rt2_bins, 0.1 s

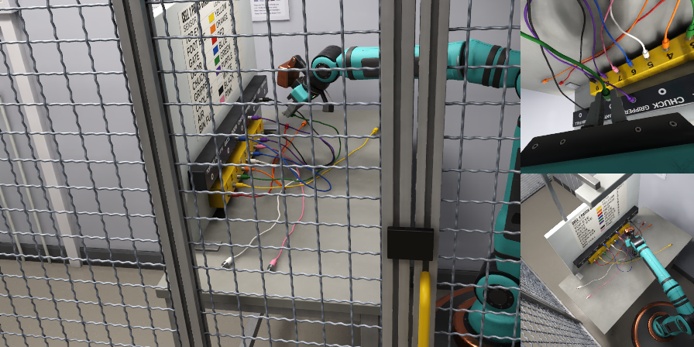R 717 14 189, 67 -4 -74, 5 100 -1, 13. Camera -253 1452 901, 54 -70 -47, -82 -57 -9

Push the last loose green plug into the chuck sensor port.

0 134 142 127 128 128 143 255
